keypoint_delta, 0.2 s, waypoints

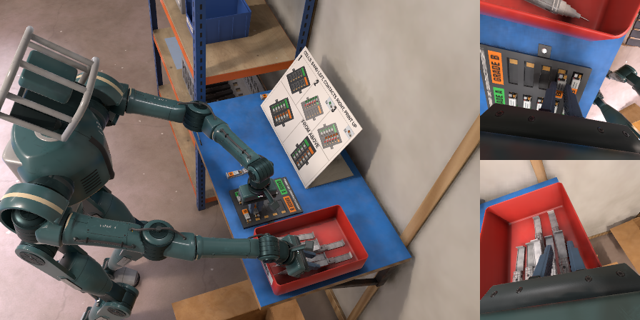R 298 1321 660, 73 66 17, 23 0 -97, 28. L 128 1340 853, 0 100 1, -95 0 -32, 15. Base. Camera 1378, 5 79 62, 100 -6 0

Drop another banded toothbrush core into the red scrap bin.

R500500500499500504501500496 L503502499514500504484500495 B500500500
